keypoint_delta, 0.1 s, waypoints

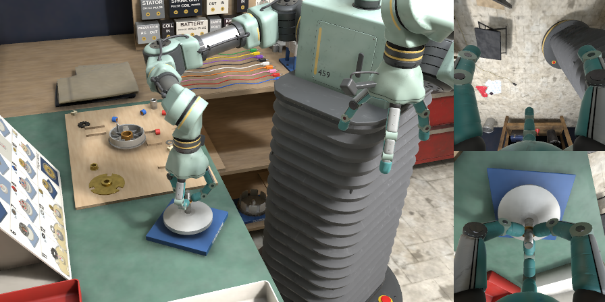R -75 738 926, -1 100 0, 70 0 -72, 15, tips 0 -17 132, 13 7 132, -13 7 133. L 288 468 769, 0 100 0, -73 0 68, 142, tips 0 82 147, 71 -41 147, -71 -41 147. Base. Camera 1601, 1 54 84, 100 -2 0

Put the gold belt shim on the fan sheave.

R499528499510501491490501512t500503498i494498496m504497497 L500500500500501499500500499 B500500500
